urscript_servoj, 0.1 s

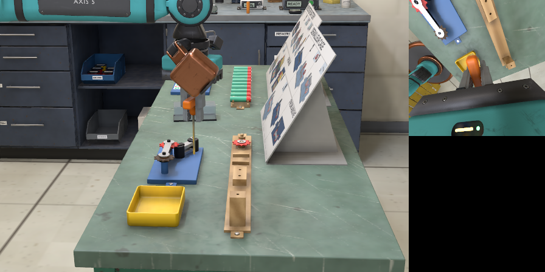R joints -2 2 90 0 88 109, 683 21 183, 0 -1 -100, 96 -28 0, 16. Camera 786 -1182 556, -6 94 -33, 100 6 -1
servoj([-0.0355, 0.0406, 1.5621, -0.0054, 1.5333, 1.8952])
rq_move(218)

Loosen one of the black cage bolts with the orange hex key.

servoj([-0.1304, -0.0128, 1.6225, -0.0022, 1.5295, 2.1032])
rq_move(255)
